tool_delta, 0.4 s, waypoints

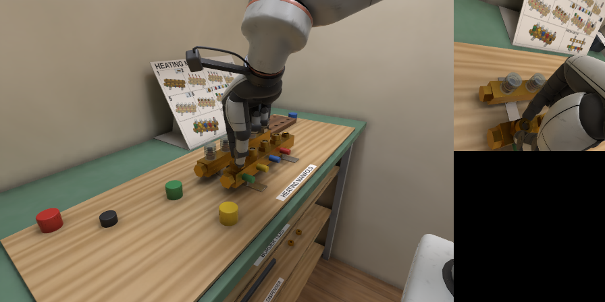R 20 227 489, -1 100 0, -19 0 98, 6, tips 22 48 176, 22 87 178, 9 63 90, -14 60 80, -31 59 72. Base. Camera 321, -1 41 91, 100 2 0

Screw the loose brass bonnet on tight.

R500501500499499596494t502518494i503481494m500500500r500500500l501500500
